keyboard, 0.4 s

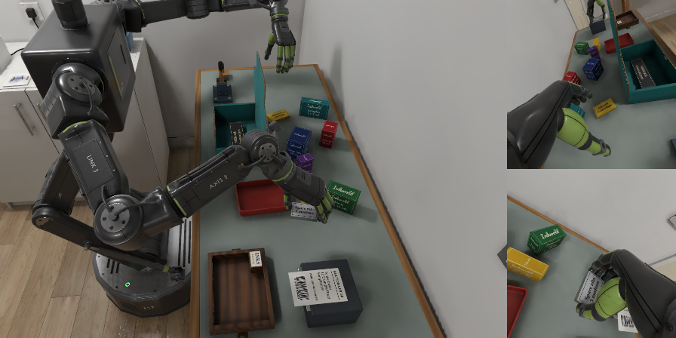R 128 654 506, 3 100 -1, 99 -3 -13, 57, tips 15 10 124, 21 82 125, 4 82 125, -13 82 122, -28 90 109. L 75 617 1123, -22 97 -14, -42 3 91, 90, tips 15 6 125, 21 -99 126, 4 -99 125, -13 -100 122, -27 -96 106. Base. Camera 789, 1 72 69, 100 -1 0

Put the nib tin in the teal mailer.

R> a64 r14 w44 q3 l1 x15 L> x1
